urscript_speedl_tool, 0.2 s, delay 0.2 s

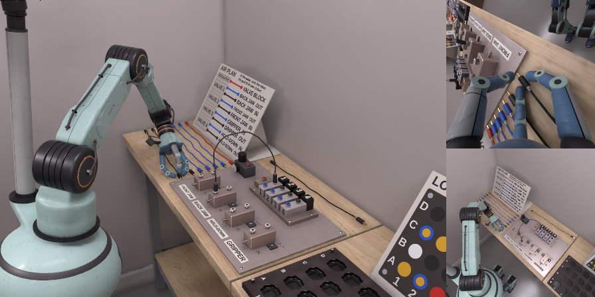R -168 745 1341, 30 63 -72, -25 78 58, 23, tips 0 -20 147, 17 9 146, -17 9 146. Camera 755, -1 44 90, 100 2 0

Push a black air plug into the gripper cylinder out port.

speedl(in_tool([0.000, 0.000, 0.000, 0.00, 0.00, 0.00]), a=5)
rq_move(253)
set_thumb([0.000, 0.000, 0.000])
set_index([0.000, 0.000, 0.000])
set_middle([0.005, -0.002, 0.000])
